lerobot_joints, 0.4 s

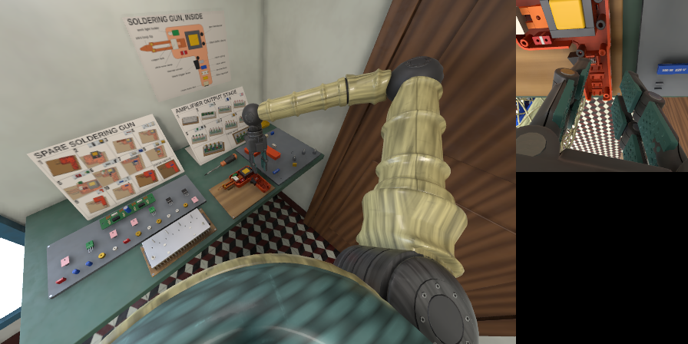R joints 117 54 51 112 -66 -79 -126, 618 -289 895, -30 3 -95, -12 -99 0, 35. Torso joints 606. Base. Head -27 47. Camera 122 -36 1455, 61 -30 -73, -45 -89 0
{"j1.pos": 116.8, "j2.pos": 53.7, "j3.pos": 51.1, "j4.pos": 111.9, "j5.pos": -66.5, "j6.pos": -79.0, "j7.pos": -126.1, "grip.pos": 32, "t1.pos": 606.3, "forward.pos": 0.0, "left.pos": 0.0, "turn_left.pos": 0.0, "pan.pos": -26.5, "tilt.pos": 46.9}

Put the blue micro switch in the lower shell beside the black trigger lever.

{"j1.pos": 117.6, "j2.pos": 56.1, "j3.pos": 49.2, "j4.pos": 104.0, "j5.pos": -65.1, "j6.pos": -72.8, "j7.pos": -102.2, "grip.pos": 32, "t1.pos": 606.5, "forward.pos": 0.1, "left.pos": 0.0, "turn_left.pos": 0.0, "pan.pos": -26.4, "tilt.pos": 46.9}
